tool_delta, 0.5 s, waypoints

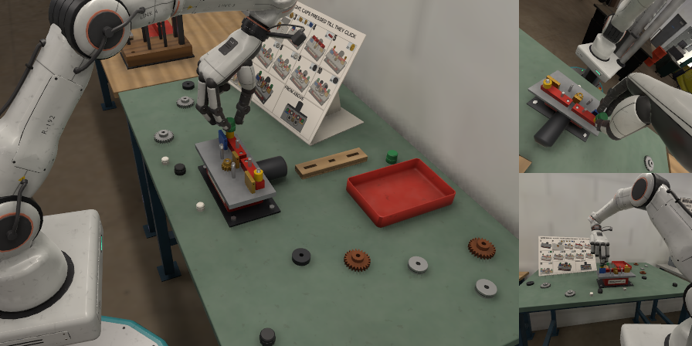R -68 616 941, 1 100 -2, -88 0 -47, 15, tips 24 44 177, 34 79 178, 9 83 177, -15 61 79, -31 60 72. Base. Camera 755, 0 64 77, 100 0 0

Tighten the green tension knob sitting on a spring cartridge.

R499499500500498546485t503513497i499497499m499491497r500500500l501500500 B500500500
